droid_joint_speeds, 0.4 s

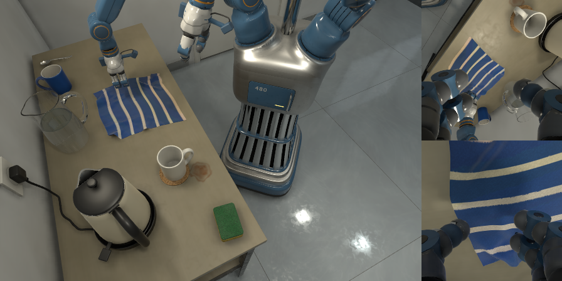R joints 39 33 -17 92 -5 41 -81, 336 -568 871, 0 0 -100, 85 53 0, 45, tips 0 -35 116, 15 32 117, -15 32 118. L joints -26 45 39 78 -43 69 -109, 423 -209 1146, 20 -24 -95, 98 3 20, 46, tips 0 35 116, 16 -34 117, -15 -33 118. Torso joints 166. Camera 951 52 1584, -51 -22 -83, -33 94 -4

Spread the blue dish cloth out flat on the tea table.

[-0.46, 0.16, -0.17, -0.17, 0.08, 0.12, 0.94, 0.58, 0.000, 0.000, 0.000, 0.000, 0.000, 0.000, 0.000, 0.000, 0.000, 0.00, 0.00, 0.00, -0.01, 0.00, 0.00, 0.00, 0.60, 0.000, 0.000, 0.000, 0.000, 0.000, 0.000, 0.000, 0.000, 0.000, 0.000]
